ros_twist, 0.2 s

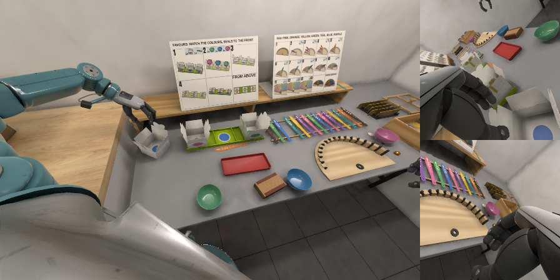R 605 -407 969, 15 -7 -99, 97 -19 16, 37, tips 15 21 124, 22 73 125, 4 73 125. L 399 498 965, 5 -12 -99, -50 86 -12, 39, tips 15 -20 124, 21 -74 125, 4 -75 126. Base. Head 29 49. Camera 138 38 1358, 58 32 -75, 48 -88 0

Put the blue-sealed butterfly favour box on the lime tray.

right_twist: {linear: {x: 0.000, y: 0.000, z: 0.000}, angular: {x: 0.00, y: 0.00, z: 0.00}}
right_gripper: {position: 0.037}
right_thumb: {thumb_x: 0.000, thumb_y: 0.000, thumb_z: 0.000}
right_index: {index_x: 0.000, index_y: 0.000, index_z: 0.000}
right_middle: {middle_x: 0.000, middle_y: 0.000, middle_z: 0.000}
left_twist: {linear: {x: -0.039, y: 0.118, z: -0.028}, angular: {x: -0.05, y: -0.07, z: -0.69}}
left_gripper: {position: 0.042}
left_thumb: {thumb_x: 0.000, thumb_y: 0.000, thumb_z: 0.000}
left_index: {index_x: 0.000, index_y: 0.000, index_z: 0.000}
left_middle: {middle_x: 0.000, middle_y: 0.000, middle_z: 0.000}
cmd_vel: {linear: {x: 0.000, y: 0.000}, angular: {z: 0.00}}
head: {pan: 0.00, tilt: 0.00}
